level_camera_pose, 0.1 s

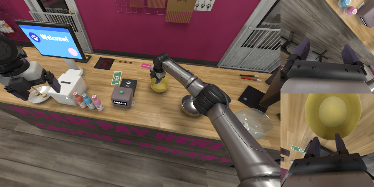R 105 574 551, -8 99 11, 56 14 -82, 44. L -355 320 250, 0 100 0, 95 0 32, 94. Camera 678, 0 80 60, 100 0 0
R526644388492599511556514418044 L411580312500600500595500532094

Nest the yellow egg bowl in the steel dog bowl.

R534644383492599511556514418044 L412580312500600500595500533094
